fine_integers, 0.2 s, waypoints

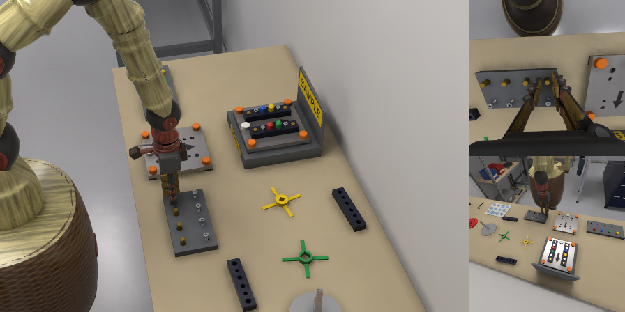R 414 105 47, 1 0 -100, 0 100 0, 24. Base. Camera 308 -1055 1298, 17 70 -69, 97 -23 0
41358,10538,4678,-37,31357,49,2397,0,0,0

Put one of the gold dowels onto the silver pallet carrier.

41366,10547,4685,-41,31341,71,0,1,-2,-1
